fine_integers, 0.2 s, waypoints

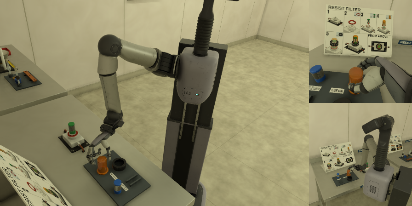R 448 -293 62, 53 45 -72, 65 -76 0, 47, tips 13 10 105, 20 69 105, 6 69 105, -8 34 55. Base. Camera 1086 56 776, -83 -20 -52, -27 96 7
44826,-29338,6187,-25310,-9321,-10215,4656,1274,960,10451,2016,6875,10536,552,6878,10512,-829,3379,5502,0,0,0

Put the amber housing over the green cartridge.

44789,-29422,6143,-25311,-9321,-10216,3305,1280,1614,10453,2015,6072,10538,550,6074,10515,-833,3417,5440,31,-70,12
